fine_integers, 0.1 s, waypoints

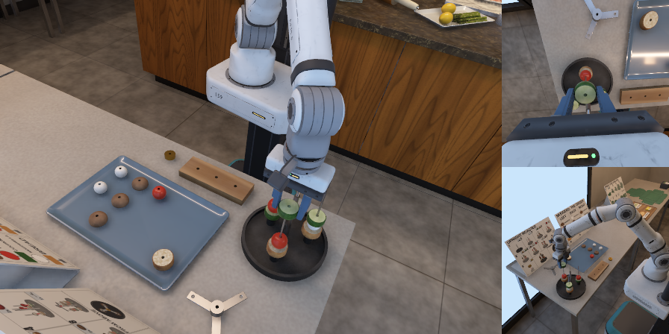R 513 397 197, 0 0 -100, 11 -99 0, 42. Base. Camera 931 534 708, -63 -35 -70, -57 82 10
51341,39731,19730,-31344,-1686,7,4188,0,0,0

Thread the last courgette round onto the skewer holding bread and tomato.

51316,39697,17176,-31381,-1435,-18,3850,-19,1,0
